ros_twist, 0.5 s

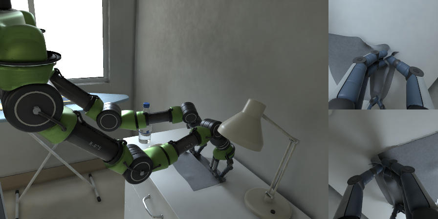R 758 -170 970, -1 0 -100, -96 26 1, 0, tips 0 -10 145, 12 4 147, -12 6 146. L 760 18 967, -1 0 -100, 100 2 -1, 0, tips 0 16 144, 12 1 145, -12 2 145. Camera 90 -843 1633, 45 81 -39, 89 -45 8

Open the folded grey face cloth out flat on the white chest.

right_twist: {linear: {x: 0.017, y: -0.005, z: 0.000}, angular: {x: 0.00, y: 0.00, z: 0.00}}
right_gripper: {position: 0.043}
right_thumb: {thumb_x: 0.000, thumb_y: -0.054, thumb_z: 0.006}
right_index: {index_x: 0.000, index_y: 0.056, index_z: 0.006}
right_middle: {middle_x: 0.000, middle_y: 0.056, middle_z: 0.005}
left_twist: {linear: {x: 0.017, y: 0.000, z: 0.000}, angular: {x: 0.00, y: 0.00, z: 0.00}}
left_gripper: {position: 0.043}
left_thumb: {thumb_x: 0.000, thumb_y: 0.038, thumb_z: 0.006}
left_index: {index_x: 0.000, index_y: -0.055, index_z: 0.003}
left_middle: {middle_x: 0.000, middle_y: -0.062, middle_z: 0.004}
